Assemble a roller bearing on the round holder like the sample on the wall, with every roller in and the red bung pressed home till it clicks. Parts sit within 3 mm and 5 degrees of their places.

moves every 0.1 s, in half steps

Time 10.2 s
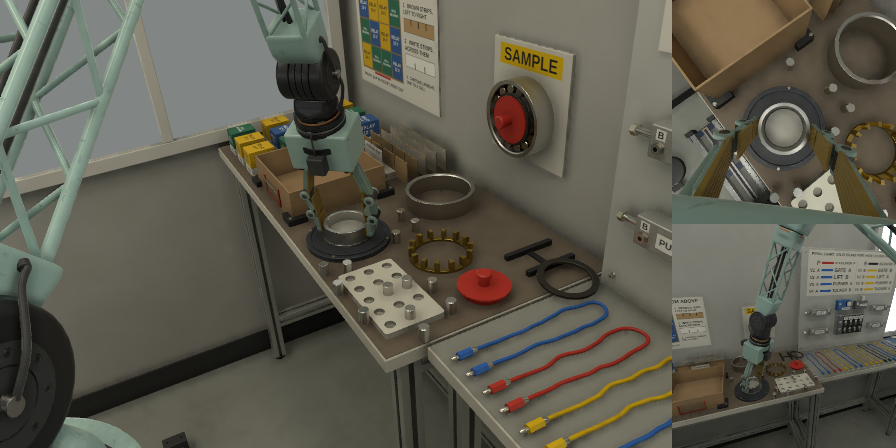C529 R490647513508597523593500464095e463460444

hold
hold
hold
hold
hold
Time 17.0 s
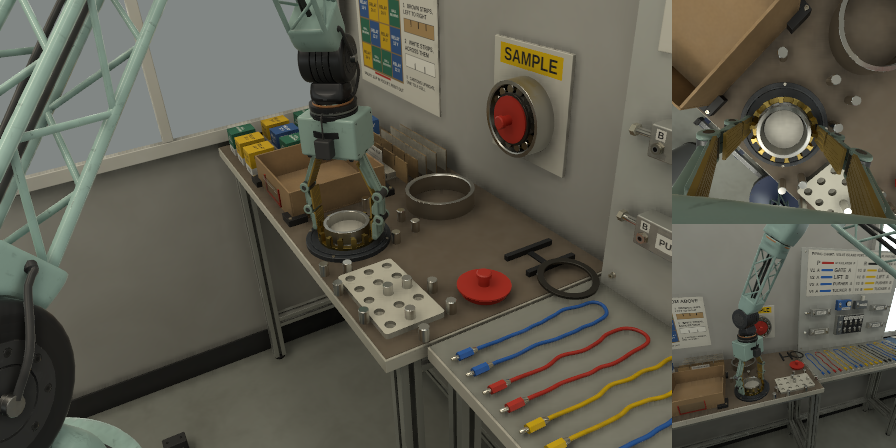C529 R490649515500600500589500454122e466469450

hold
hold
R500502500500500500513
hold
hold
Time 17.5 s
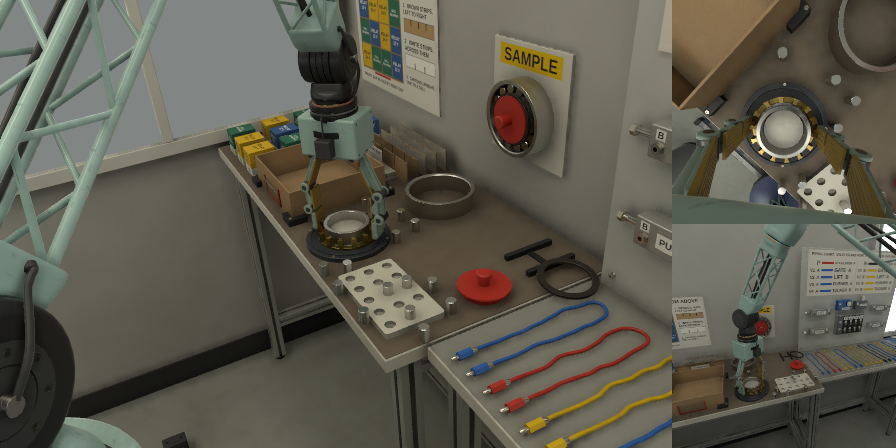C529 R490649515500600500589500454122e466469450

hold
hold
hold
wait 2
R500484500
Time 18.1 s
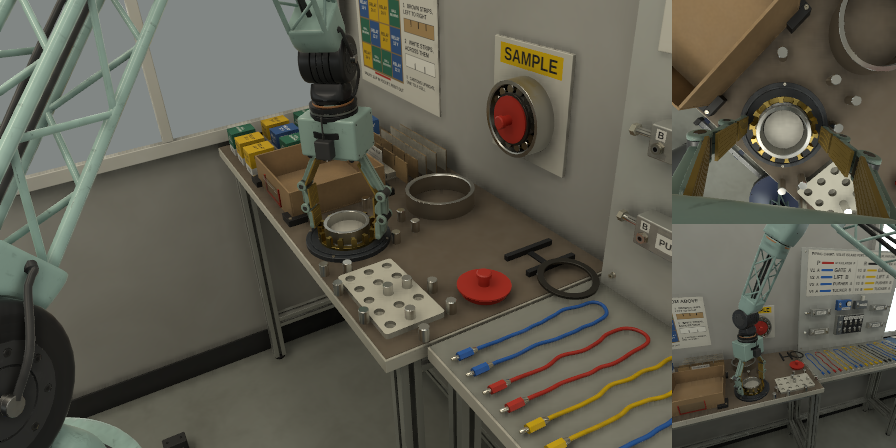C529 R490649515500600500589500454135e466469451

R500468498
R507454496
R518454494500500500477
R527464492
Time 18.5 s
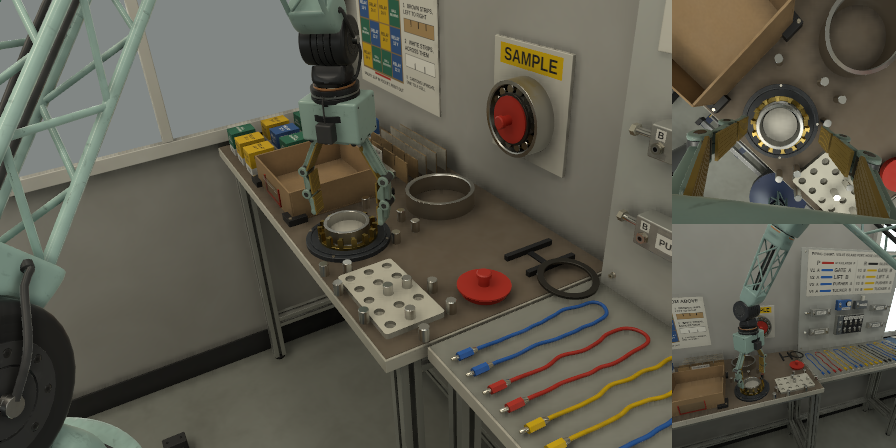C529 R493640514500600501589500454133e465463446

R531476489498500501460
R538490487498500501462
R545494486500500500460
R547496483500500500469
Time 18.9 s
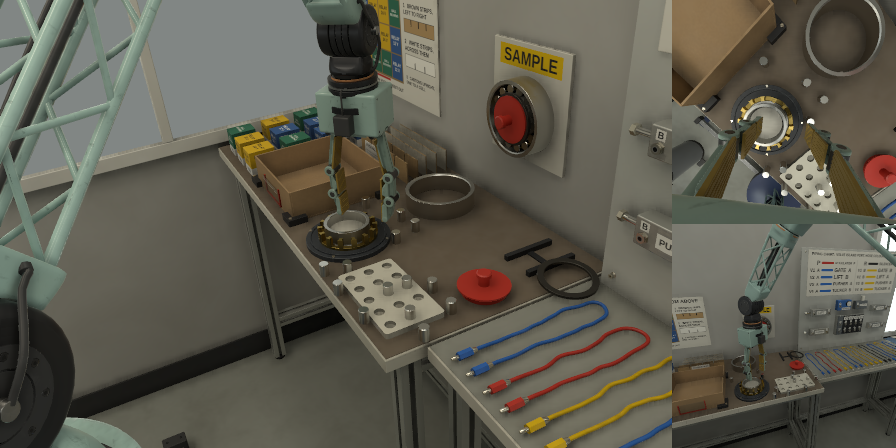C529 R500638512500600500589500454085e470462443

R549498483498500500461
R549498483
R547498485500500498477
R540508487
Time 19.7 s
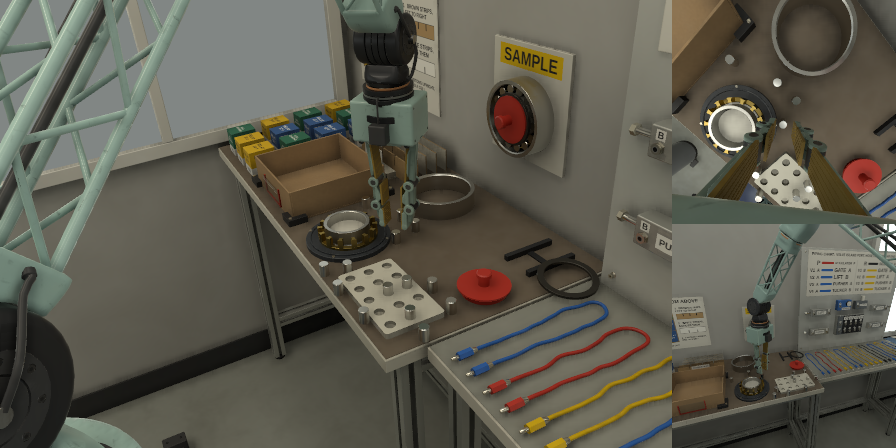C529 R515642507500600500589500454033e480466441

R498508501
R500502500
hold
hold
hold
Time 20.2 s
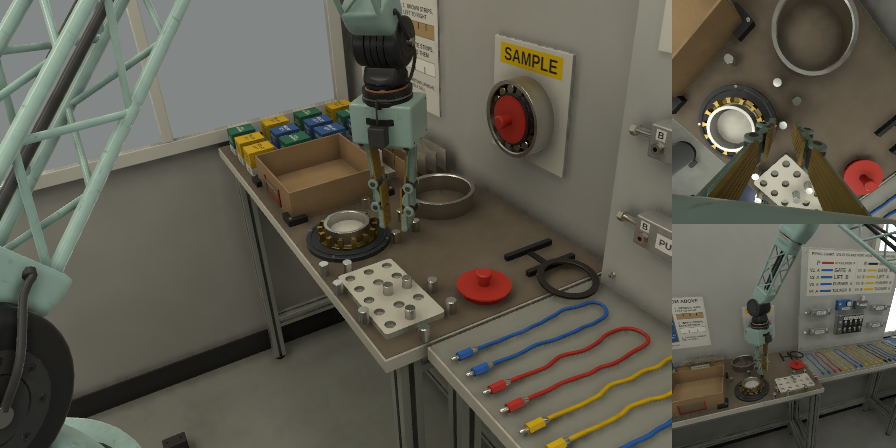C529 R515643507500600500589500454033e480466442

R500510502
R498520501
R498524501
R500520500
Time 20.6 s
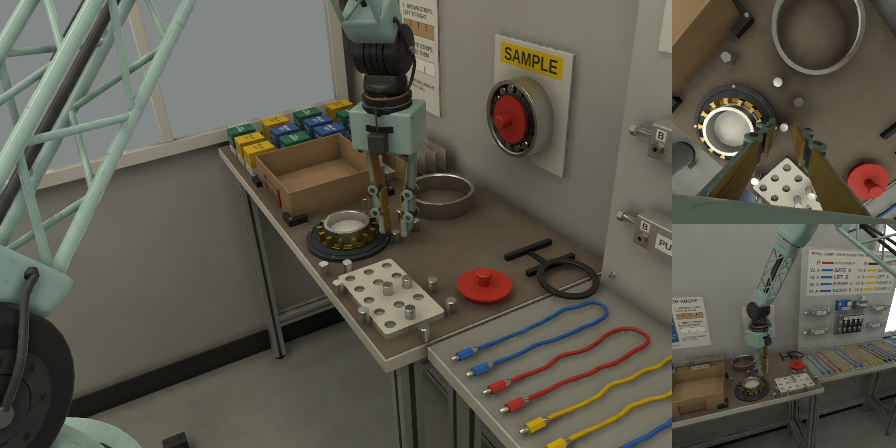C529 R514647507500600500589500454033e480468443

hold
R500504500
hold
R500500500500500500476
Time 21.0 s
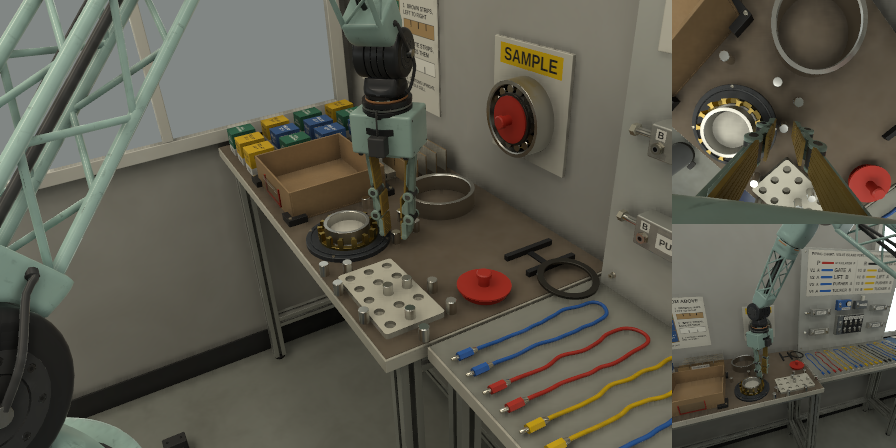C529 R515648507500600500589500454033e481469444

hold
hold
hold
hold
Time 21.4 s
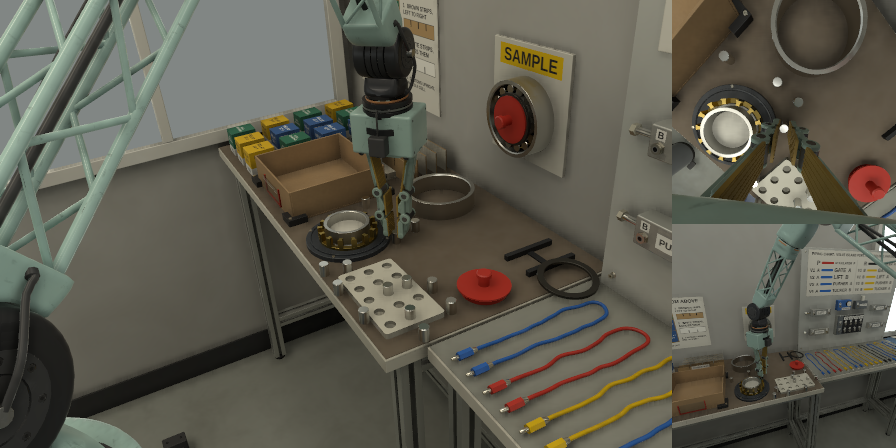C529 R515647507500600500589500454017e481469444

hold
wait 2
R500488500
R498474501
R485454504
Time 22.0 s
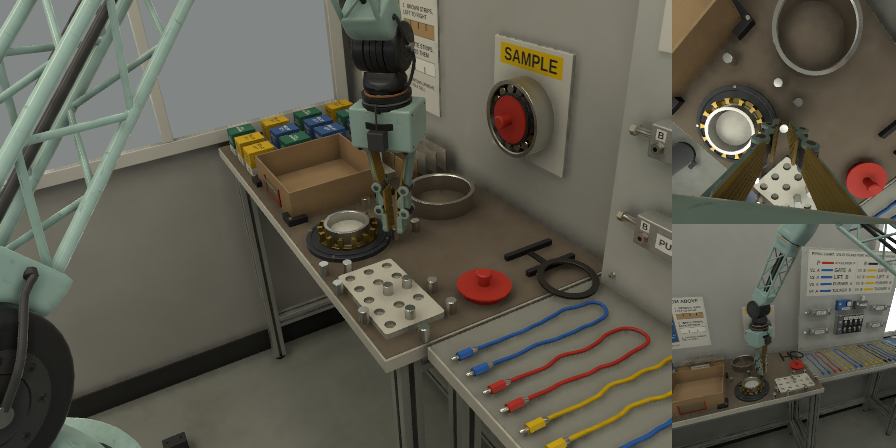C529 R514644507500600500589500454017e480467443

R472446512
R461452517
R456470520
R463490516
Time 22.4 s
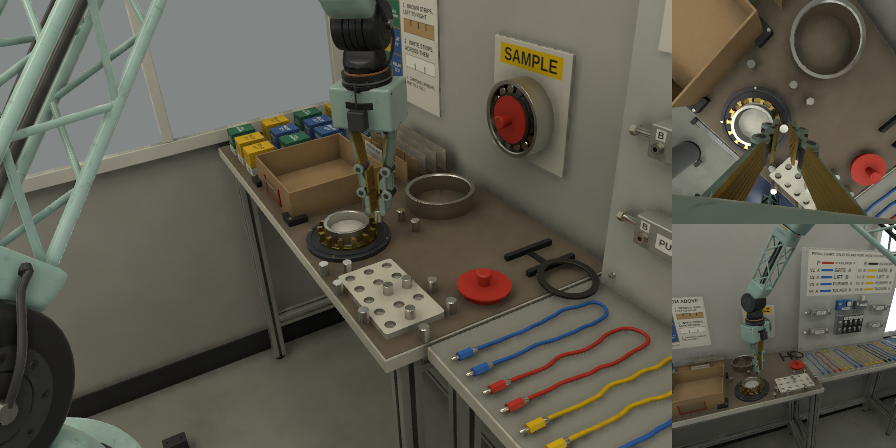C529 R507636510501600500589500454017e473461441

R479498509
R493504504
R498504501
R500502500
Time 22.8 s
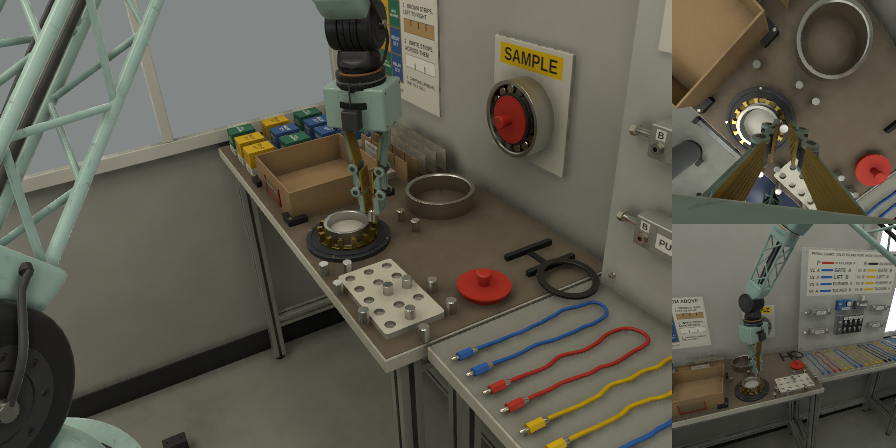C529 R504636511500600500589500454017e472462442

hold
hold
R500510500
R500520500
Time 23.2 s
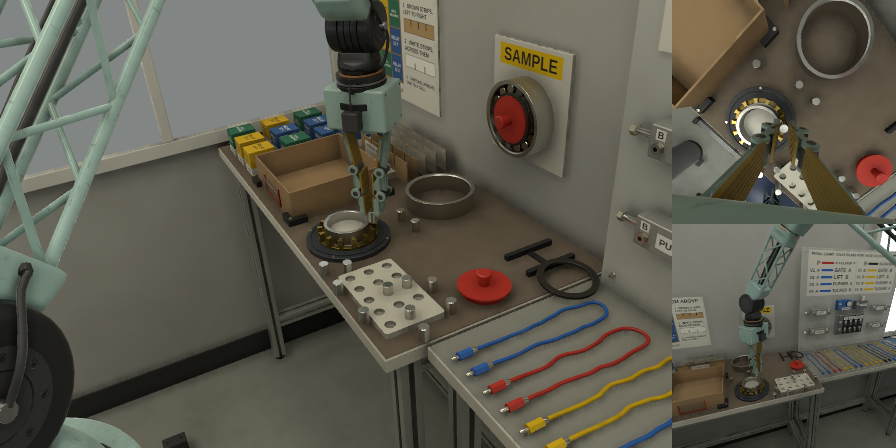C529 R504636511500600500589500454017e472462442

R500526500
R500524500
R500518500
R500510500500500500510
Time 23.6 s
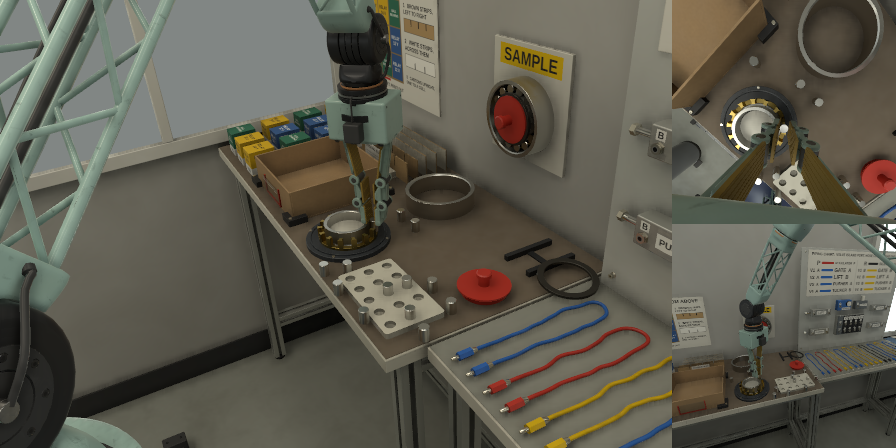C529 R504642511500600500589500454017e473465444

hold
R500500500
hold
hold
hold
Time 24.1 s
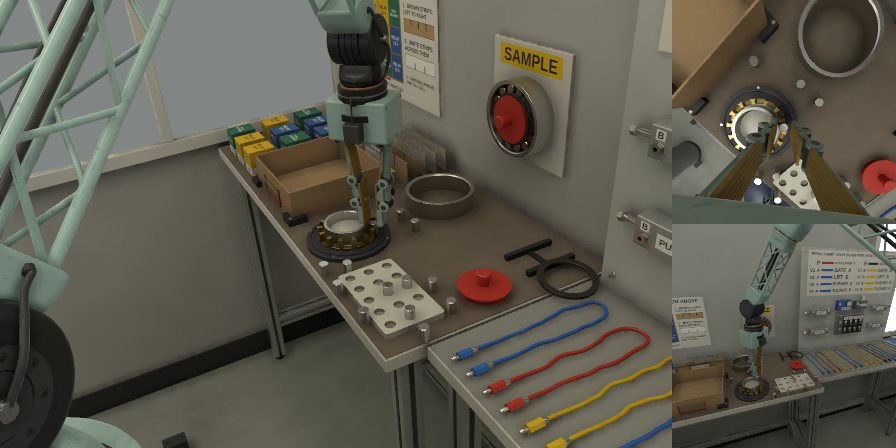C529 R504642511500600500589500454027e473465444

R505486505
R513476514500500500504
R536480540
R557498563500500500506
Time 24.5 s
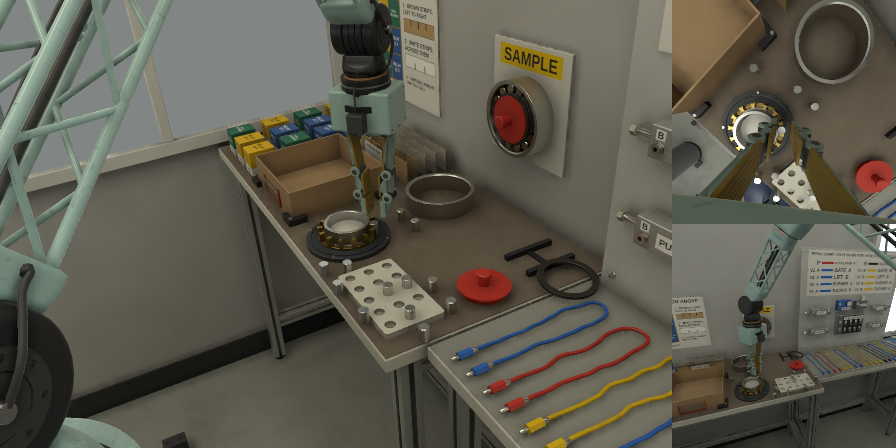C529 R506638513500600500589500454027e474465444

R565510570
R557512561
R540518541
R520522521
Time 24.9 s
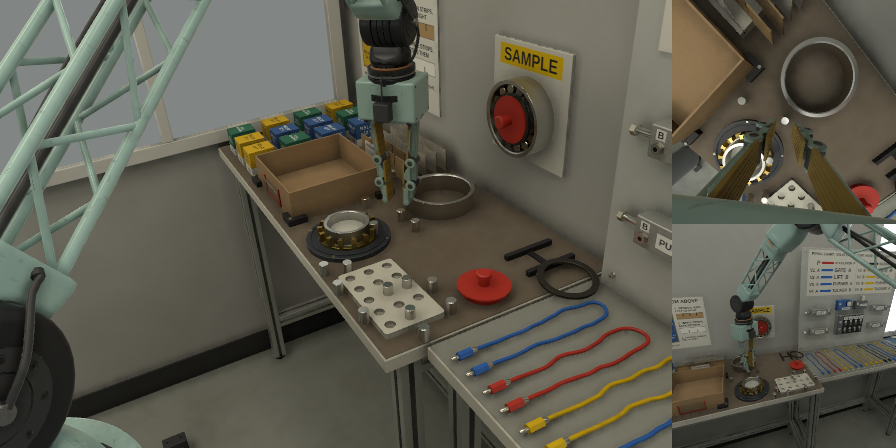C529 R519640528499600498589500454033e480477450

R504516507
R501508502
hold
R500502500
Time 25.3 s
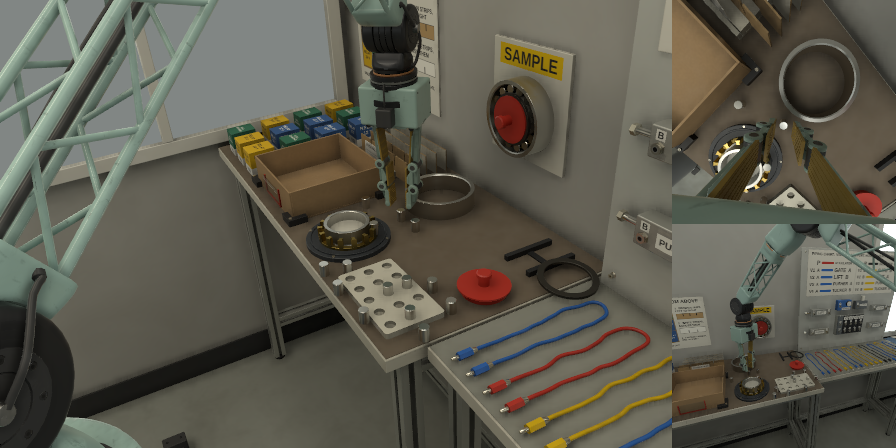C529 R519643529500600500589500454033e481478451

hold
hold
R500510500
R500520500
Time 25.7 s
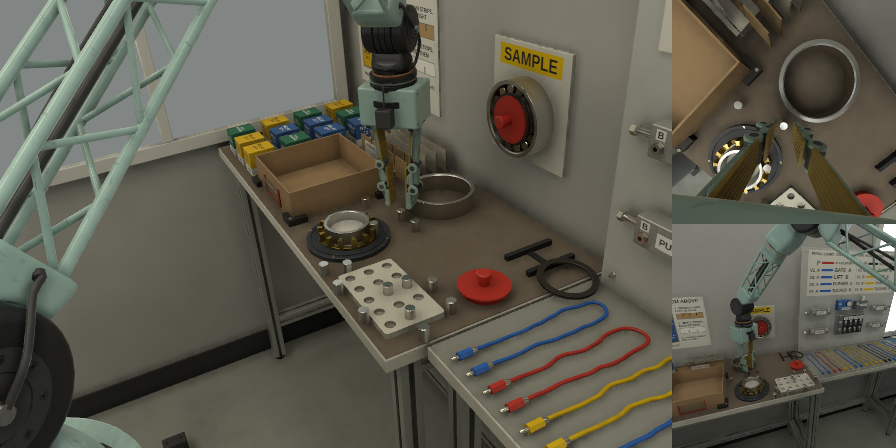C529 R519643529500600500589500454033e481478451

R500524500
R500518500
R500510500
hold
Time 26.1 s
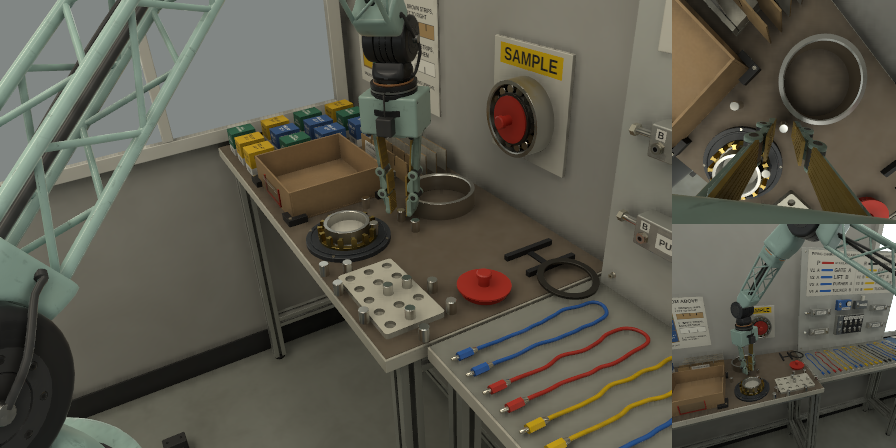C529 R519647529500600500589500454033e481481453

hold
R500500500500500500476
hold
hold
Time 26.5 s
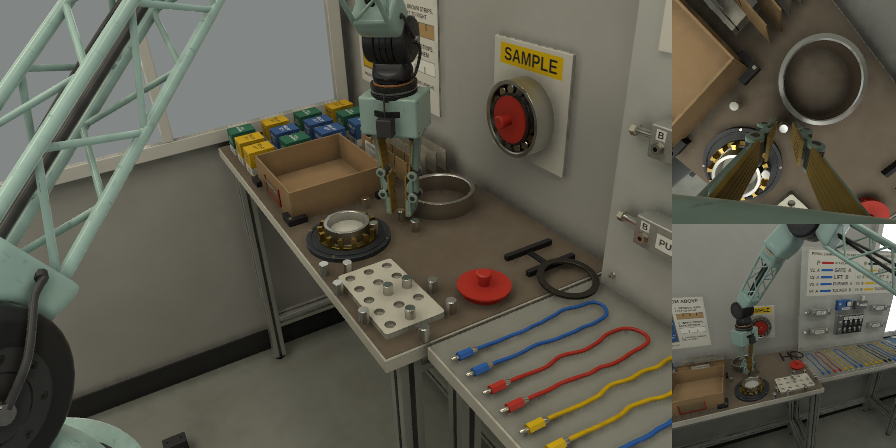C529 R519648529500600500589500454024e481481453

hold
hold
hold
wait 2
R498484500
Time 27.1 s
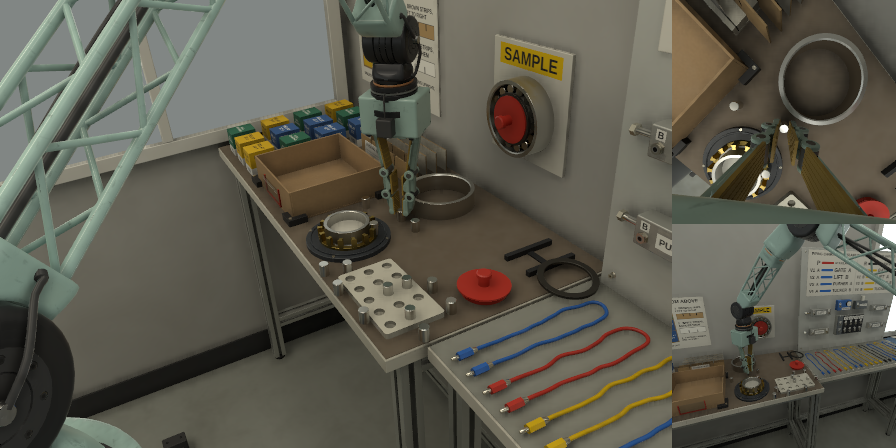C529 R519647529500600500589500454017e481481453

R492468498
R469450490
R444446484
R431454481
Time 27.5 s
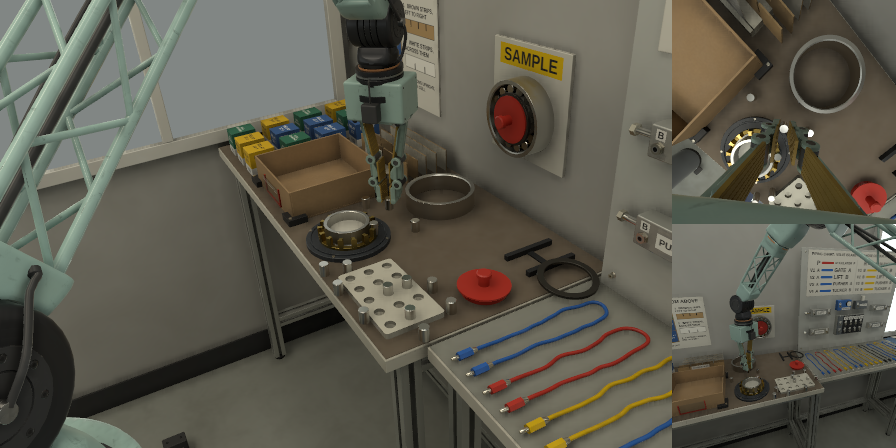C529 R513639527500600501589500454017e476472449

R432472481
R448494485
R469500490
R487506495
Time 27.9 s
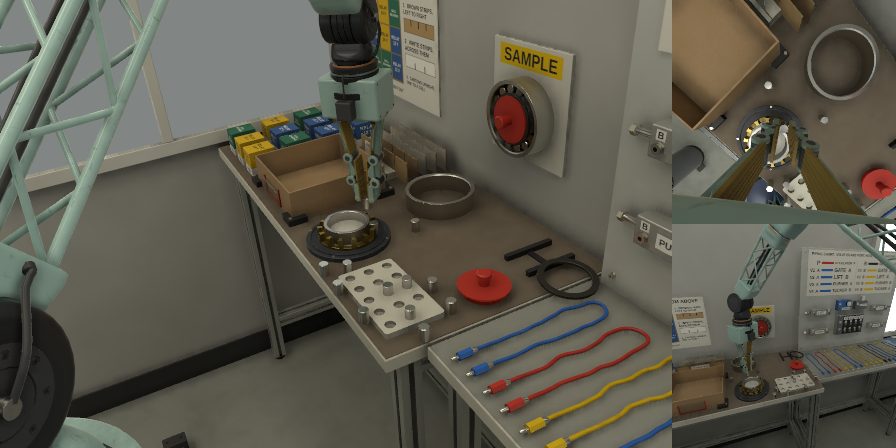C529 R502635524501600500589499454017e469466447

R497506497
hold
hold
hold
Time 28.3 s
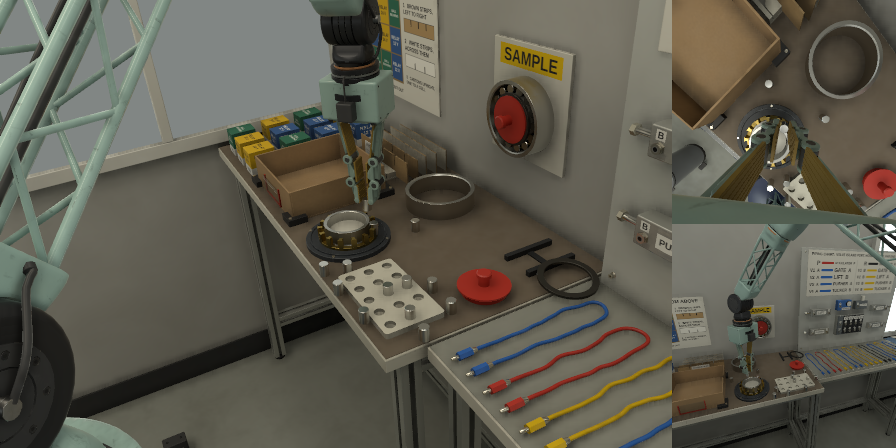C529 R502636523500600500589500454017e470467447

R500510500
R500520502
R501526502
R502524500
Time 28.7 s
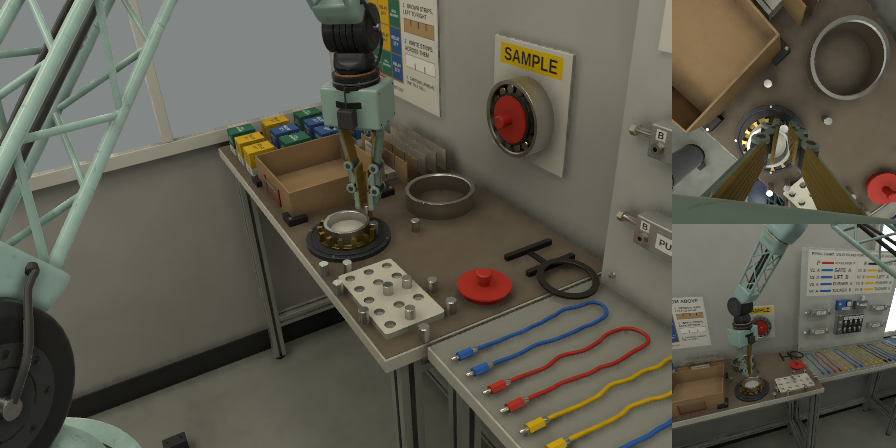C529 R502640524500600499589500454017e470469449

R500516500
R500508500500500500510
hold
hold
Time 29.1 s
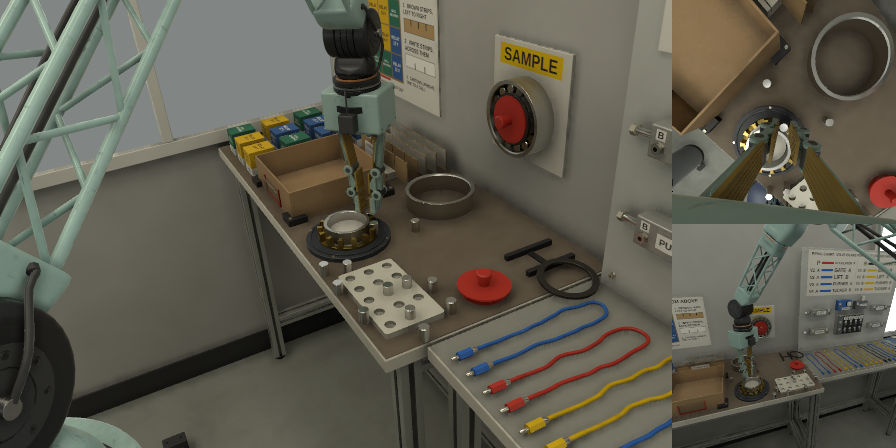C529 R502642524500600499589500454026e471471450

hold
hold
hold
R507486498
R520476493500500500504
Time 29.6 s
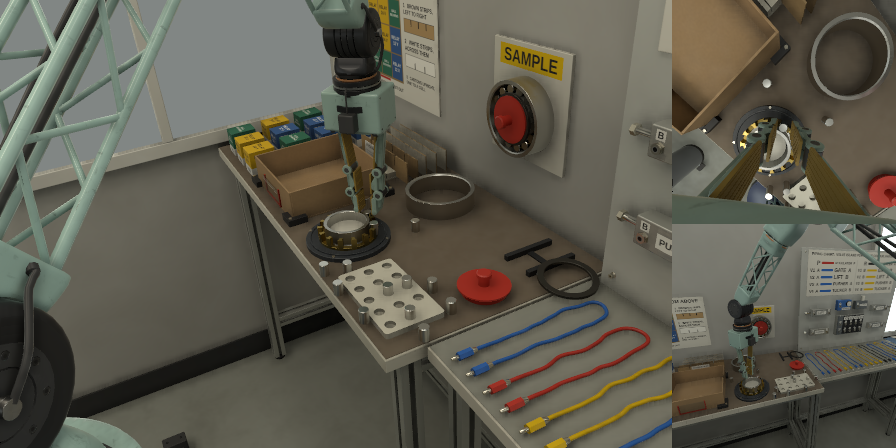C529 R502641523500600499589500454027e471470449

R553480484
R586496476502500500506
R597508472
R587510474500500500500
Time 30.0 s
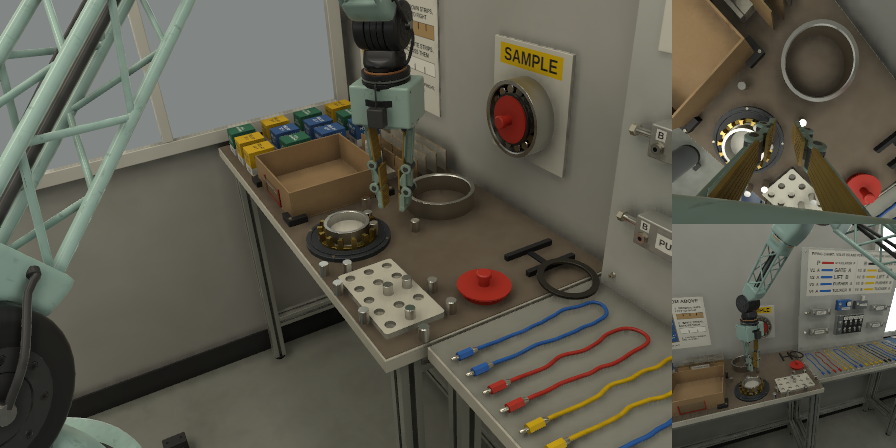C529 R518639519499600500589501454033e480470445

R556516483
R527520492
R507516498
R502508500
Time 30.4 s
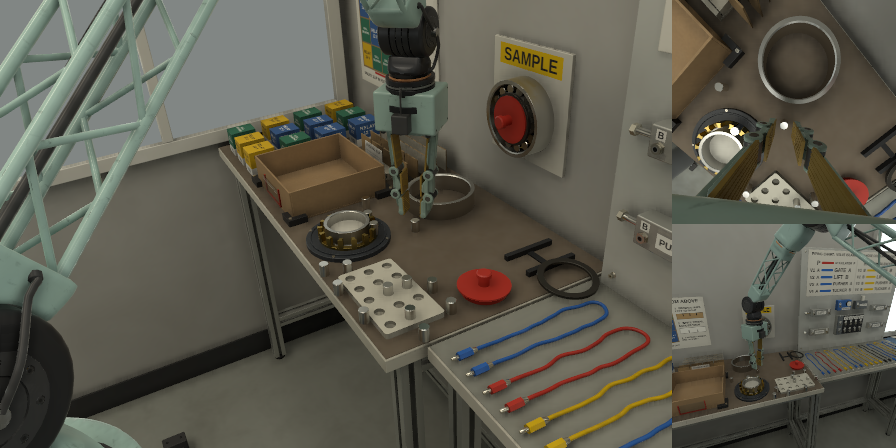C529 R525642517499600500589501454033e485473445

R500502500
hold
hold
R500510500
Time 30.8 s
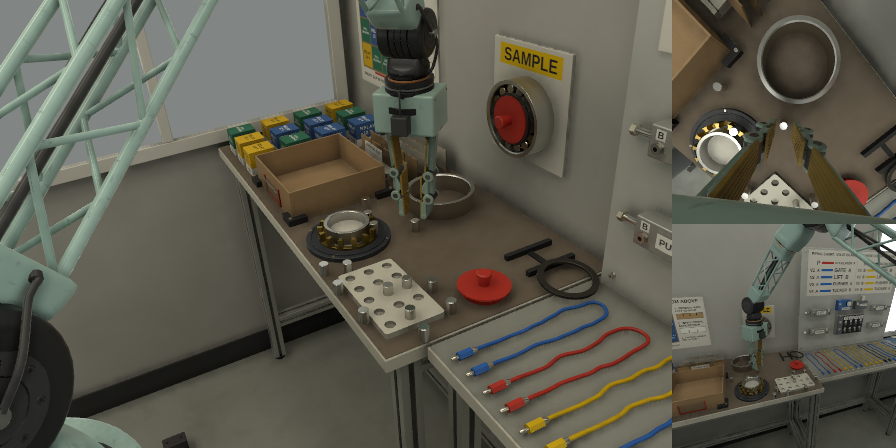C529 R525643517500600500589500454033e485473445

R498520500
R500526500
R500520500
R500512500
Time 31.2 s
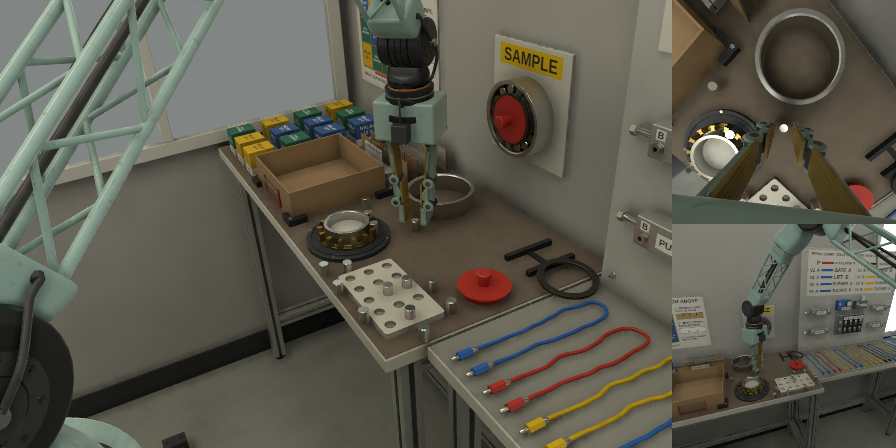C529 R525647517500600500589500454033e486476447

hold
hold
R500500500500500500476
hold
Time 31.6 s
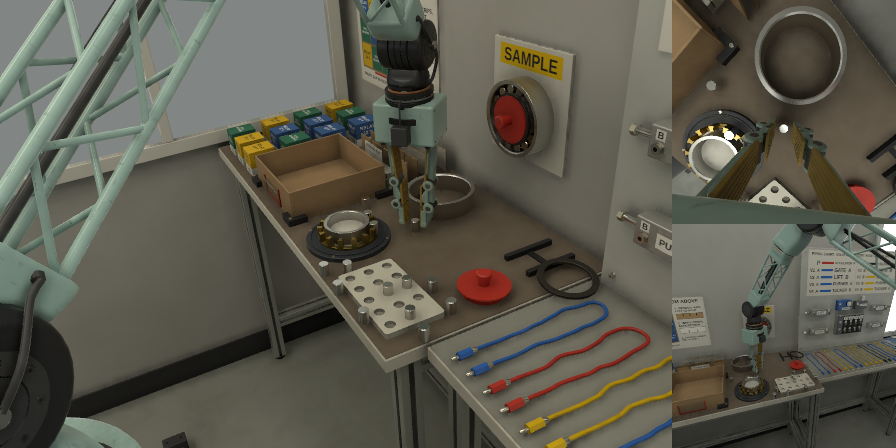C529 R525648517500600500589500454033e486476447

hold
hold
hold
hold
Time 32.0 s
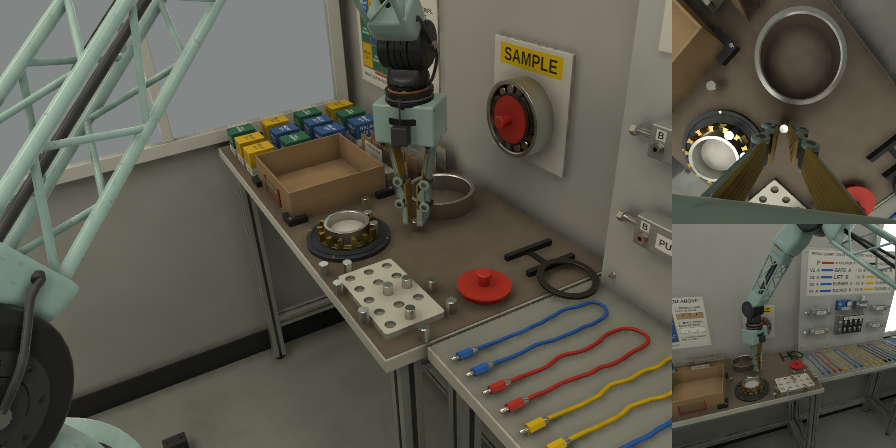C529 R525648517500600500589500454017e486476447

hold
hold
R498482500
R492464500
R463448501
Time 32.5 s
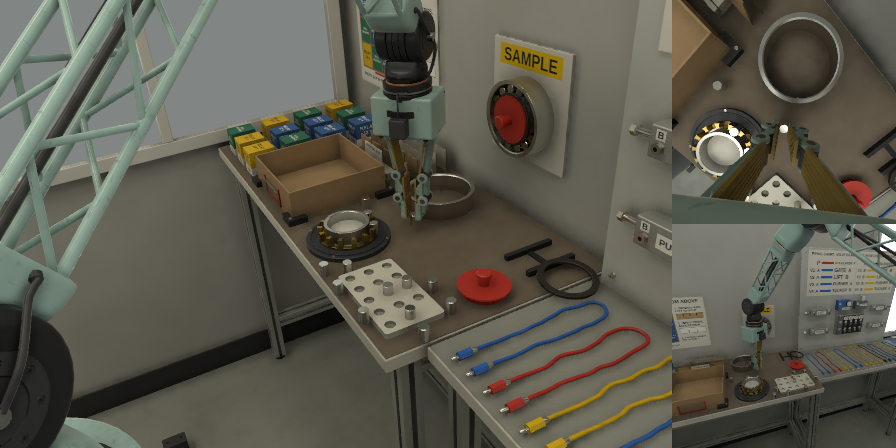C529 R524643517500600500589500454017e485474446

R433448504
R415458504
R419474505
R439494504
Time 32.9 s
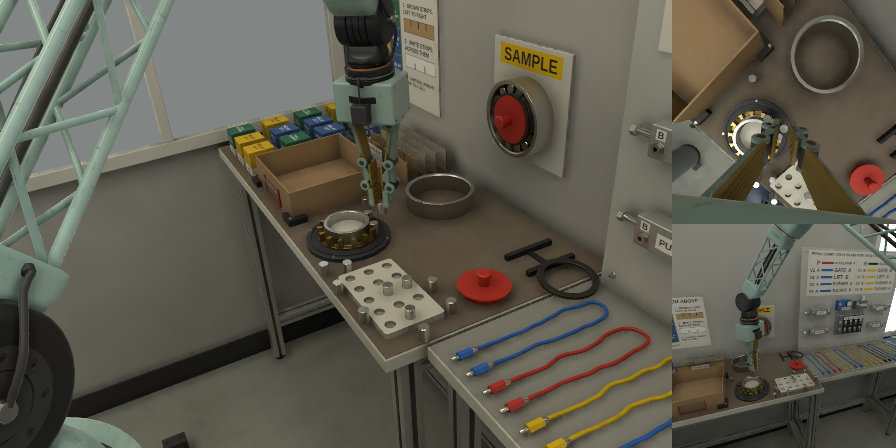C529 R509635517501600501589499454017e473465444

R465500502
R485504503
R496504501
R500504500
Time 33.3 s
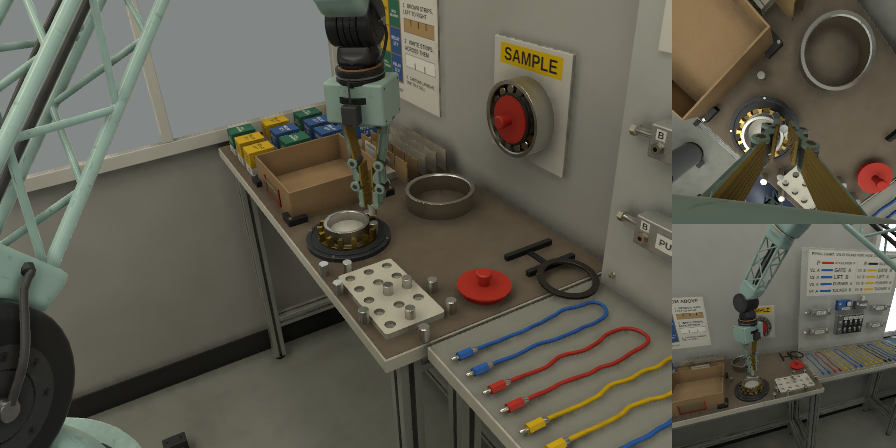C529 R504636518500600500589500454017e471465445

hold
hold
hold
R502508500
R502518500
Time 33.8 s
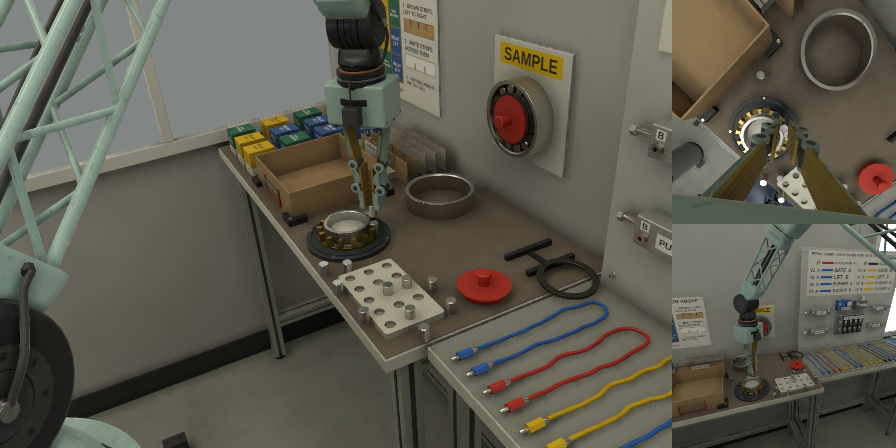C529 R504637518500600500589500454017e472465445

R502524500
R500522500
R500516500
R500512500500500500510
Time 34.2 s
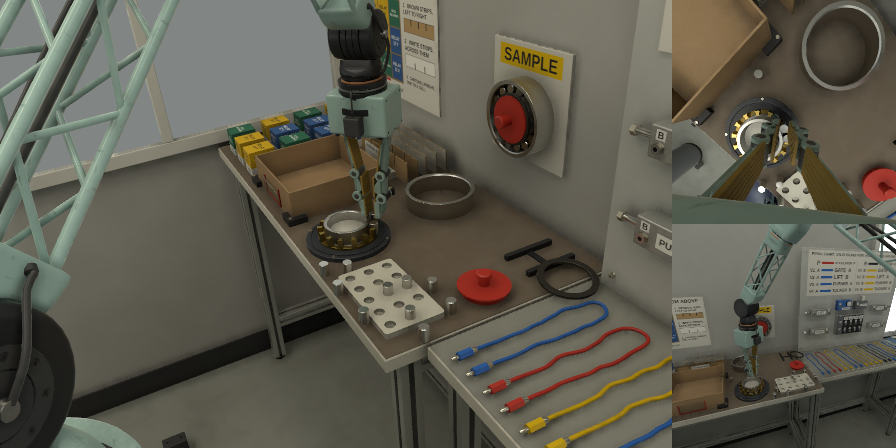C529 R504641518500600500589500454017e473468447

hold
hold
hold
hold
hold
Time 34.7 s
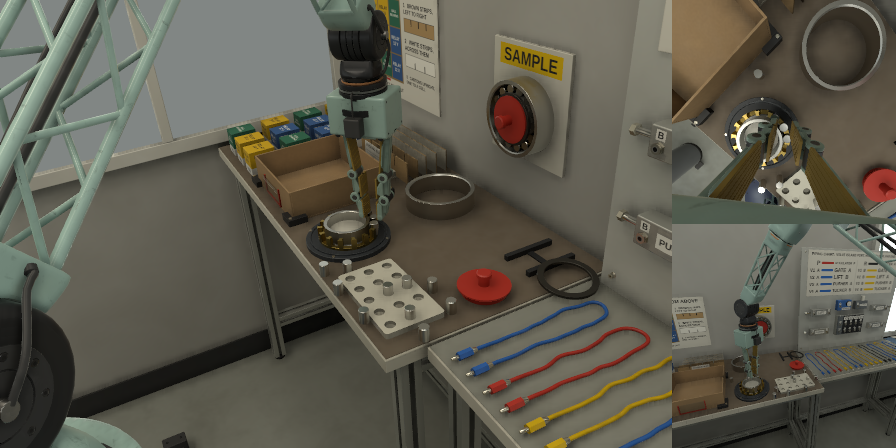C529 R504642518500600500589500454027e473468447

R496486493500498500500
R490474481500494500500
R477478449502484500503
R465494417500474500504
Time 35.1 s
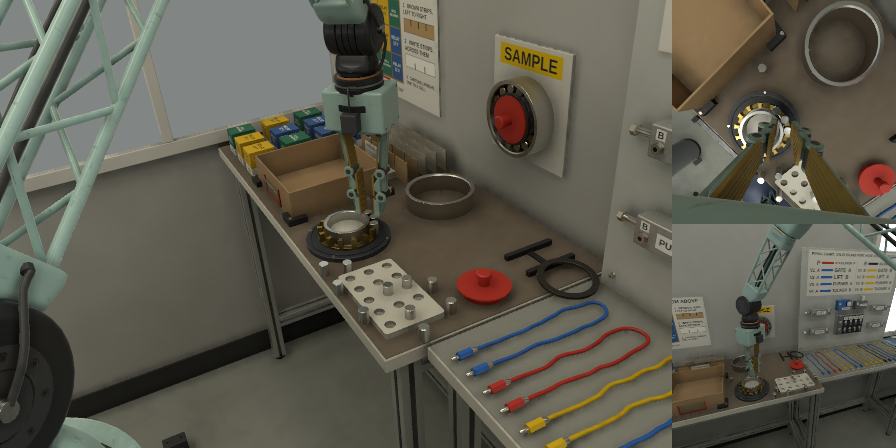C529 R502638513500600500591500459027e471463443

R457502399500468500500
R453502398498468500500
R458506403498470501500
R463508417496474501500
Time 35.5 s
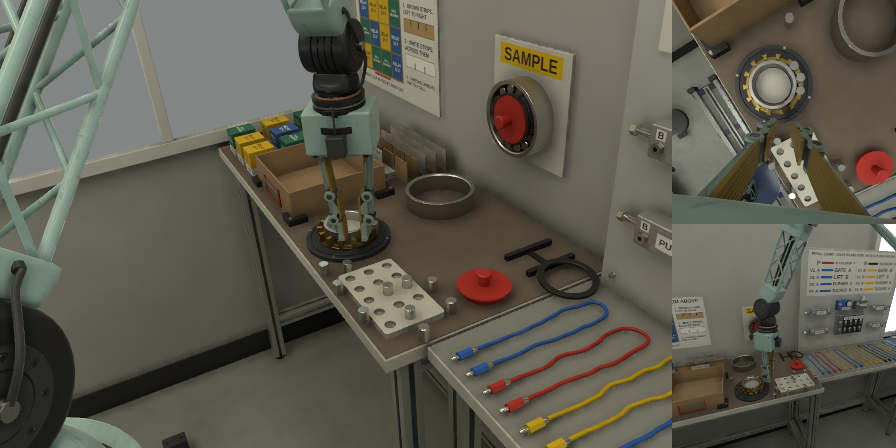C529 R493639491501600502598500481031e468453435

R478514447496484501500
R488520474495492503503
R496518491495498503503
R500508500498500501503
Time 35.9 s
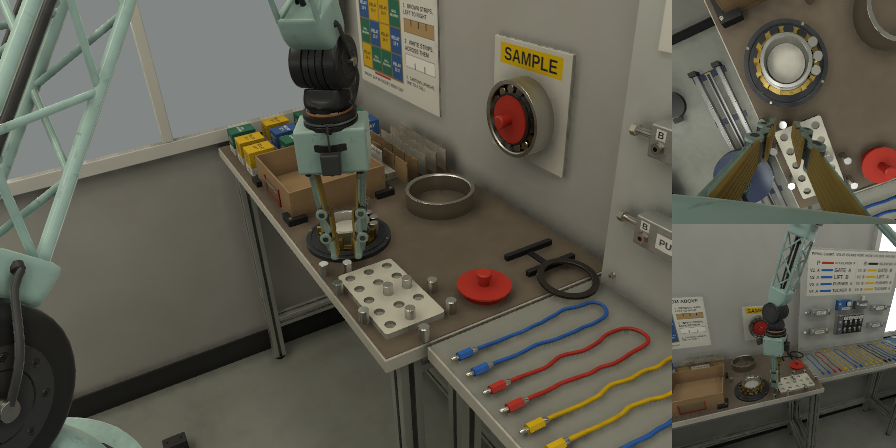C529 R490642484500600501599500490031e468452434

R500502502
hold
hold
hold
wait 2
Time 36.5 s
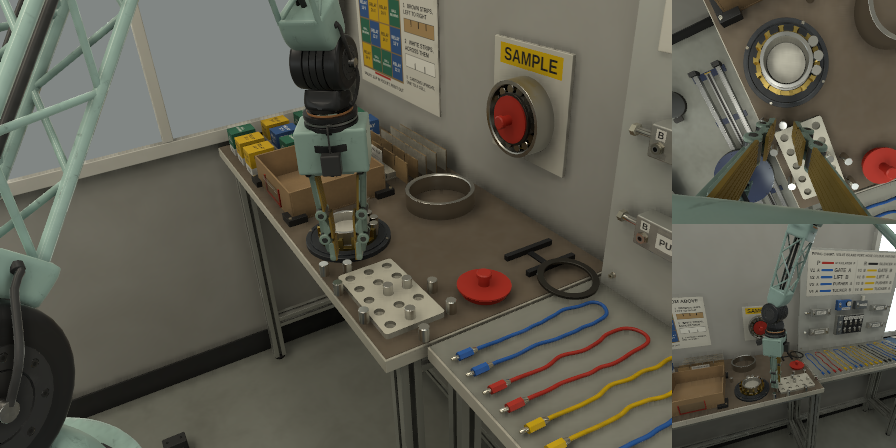C529 R490643484500600500599500489034e468453435

R498510500
R498522500
R498524500
R500518500
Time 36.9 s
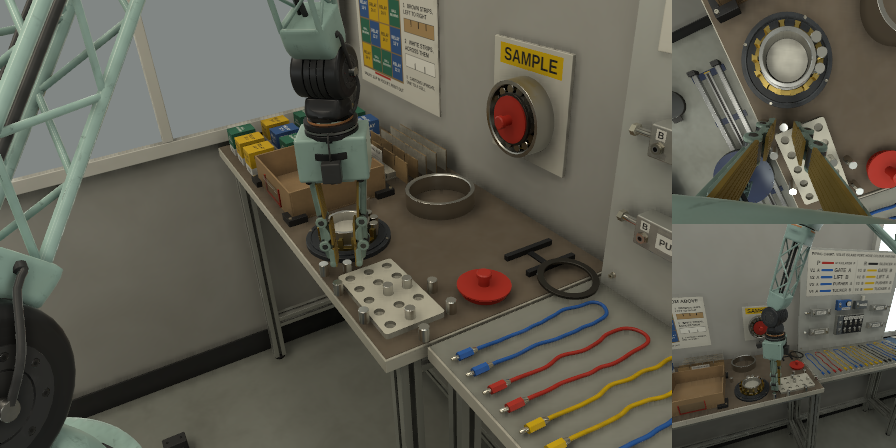C529 R490646484500600500599500489034e468455437

R500510500
hold
hold
R500500500500500500475
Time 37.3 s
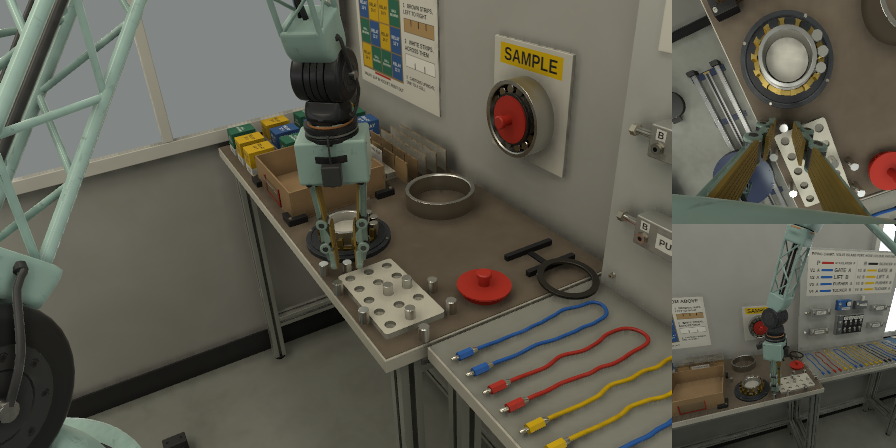C529 R490647484500600500599500489034e469456438

hold
hold
hold
hold
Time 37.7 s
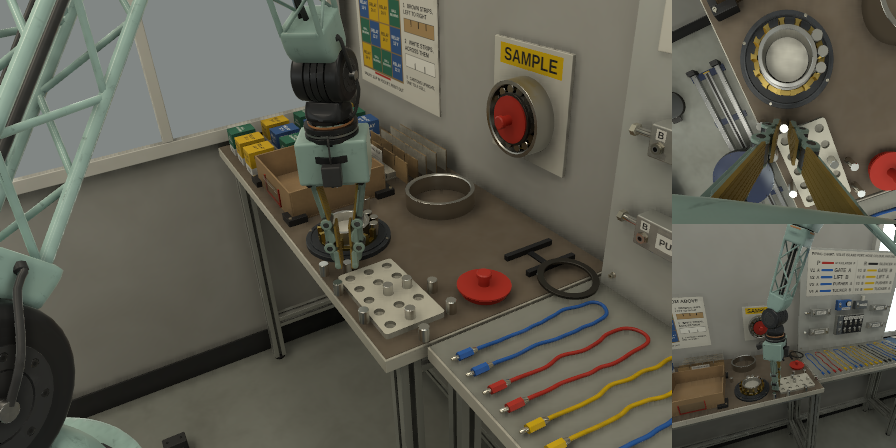C529 R490648484500600500599500489017e469456438

hold
hold
hold
R500484502
R501468506
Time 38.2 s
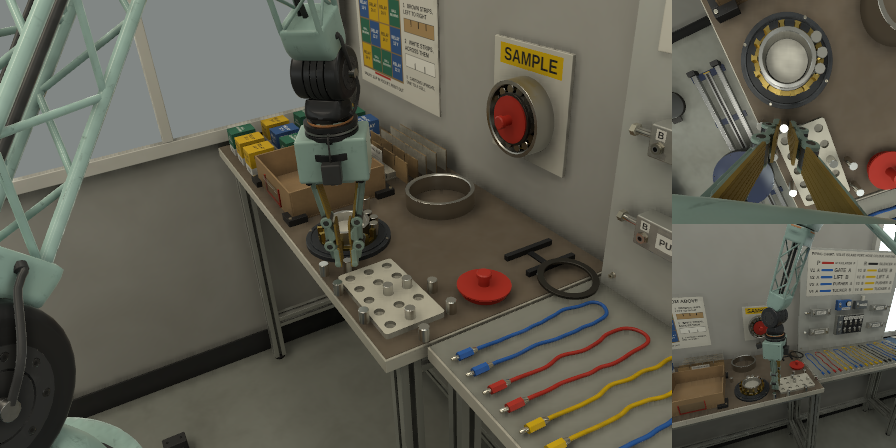C529 R490647484500600500599500489017e469456437

R500450527
R502446552
R502454566
R502474566
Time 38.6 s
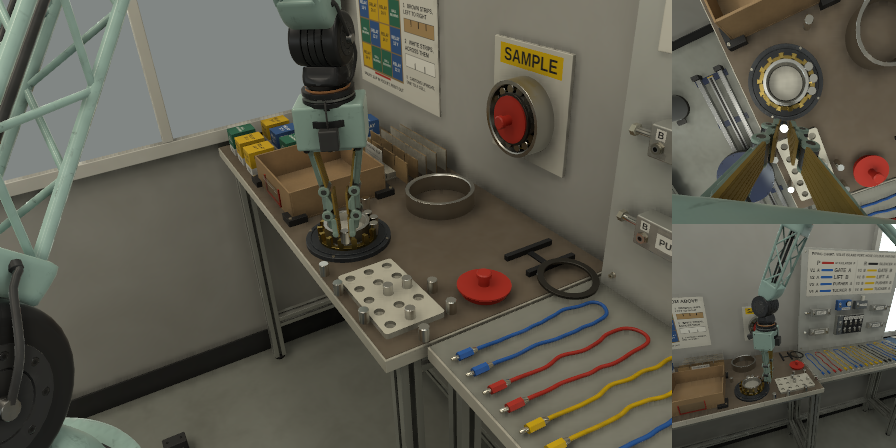C529 R490635495500600499599500489017e465452435

R502494552
R501502531
R501504515
R501504504
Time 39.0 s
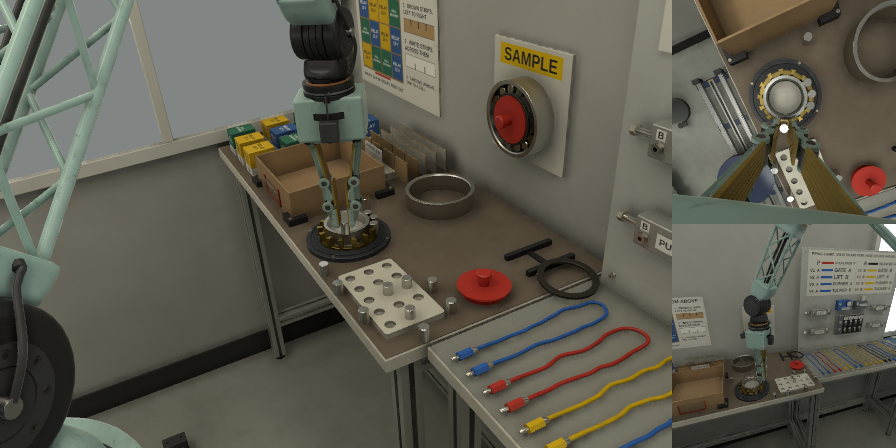C529 R490635501500600500599500489017e464455438

hold
hold
hold
R500508500
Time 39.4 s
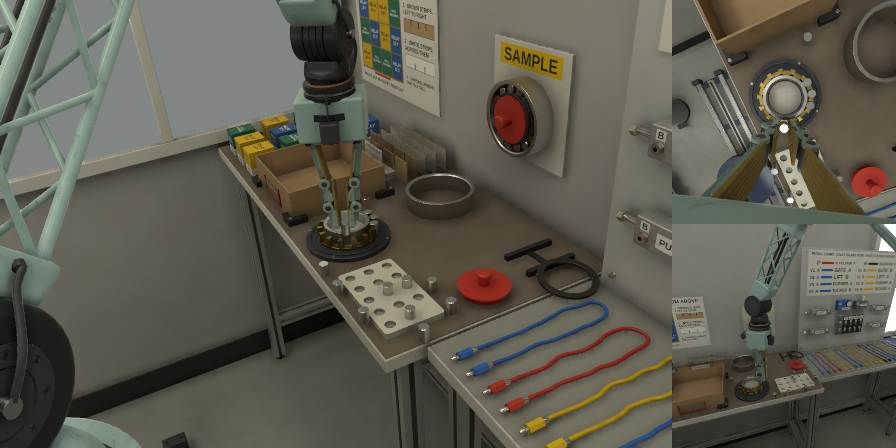C529 R490636501500600500599500489017e464454438

R500518498
R500526500
R500524500
R500518500
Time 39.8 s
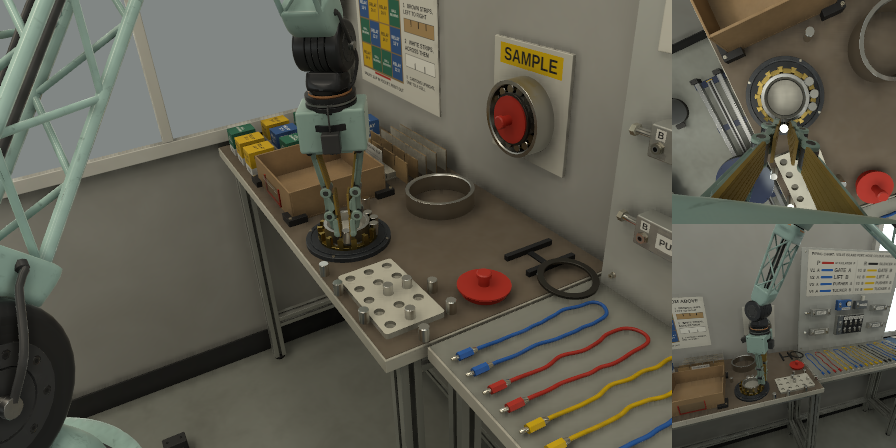C529 R490641501500600500599500489017e465457440

R500508500500500500510
R500502500
hold
hold
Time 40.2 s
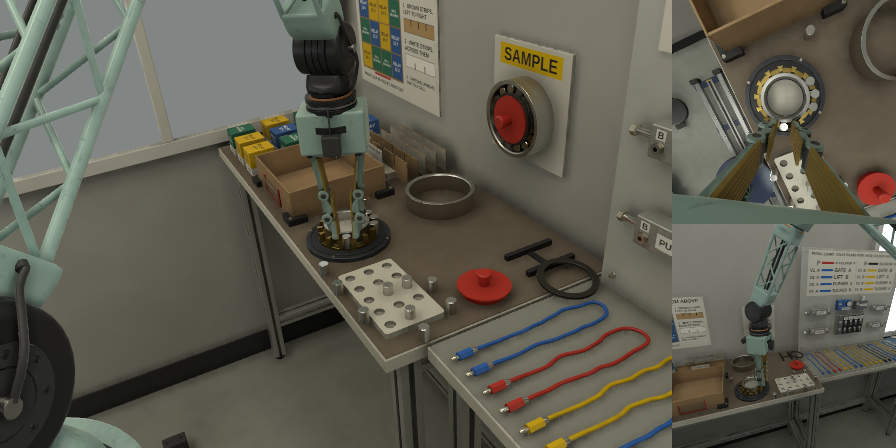C529 R490642501500600500599500489027e466458441

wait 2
R497488495
R491478487500500500504
R474480463
R457496440500500500506
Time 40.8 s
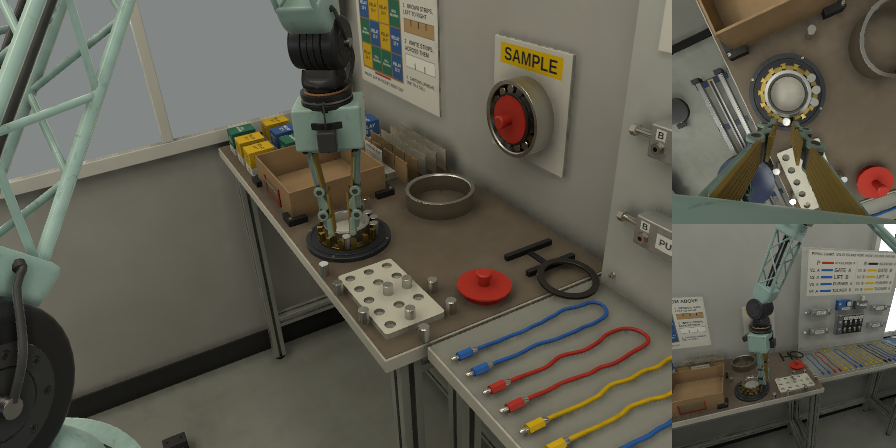C529 R489638499500600500599500489028e464454438

R451508432
R457510442
R472516462
R486518482
